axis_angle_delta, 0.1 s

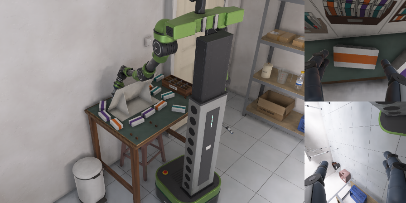R -99 -268 677, -64 -17 -75, 73 18 -66, 126, tips 0 -75 146, 12 74 147, -12 74 147. L 634 274 854, -4 0 -100, 4 100 0, 124, tips 0 71 145, 12 -70 147, -12 -70 147. Base. Camera -1218 1221 2168, 68 -48 -55, -57 -82 0

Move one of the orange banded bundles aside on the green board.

right position: 0.0 0.0 0.0; thumb: 0.0 0.0 0.0; index: 0.0 0.0 0.0; middle: 0.0 0.0 0.0
left position: 0.0 0.1 -1.9; rotation: -0.25 -0.94 0.24 0.1; gripper: 12.0; thumb: 0.0 -0.4 0.0; index: 0.0 0.4 0.0; middle: 0.0 0.3 0.0
base: 0.0 0.0 0.0
